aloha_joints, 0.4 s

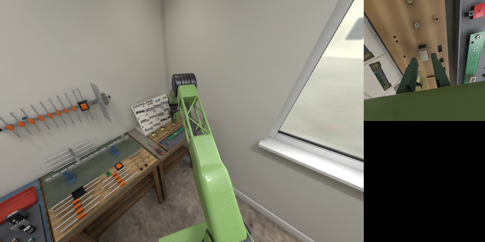R joints 2 56 75 0 49 54, 1034 -42 35, 0 0 -100, -84 -55 0, 31. Torso joints 615. Base. Camera 25 170 760, 79 -23 -56, -28 -96 0
[0.042, 0.981, 1.313, -0.002, 0.850, 0.948, 0.30, 0.615, 0.000, 0.000, 0.000]

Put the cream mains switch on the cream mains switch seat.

[0.043, 0.987, 1.312, -0.001, 0.840, 0.946, 0.26, 0.615, 0.000, 0.000, 0.000]
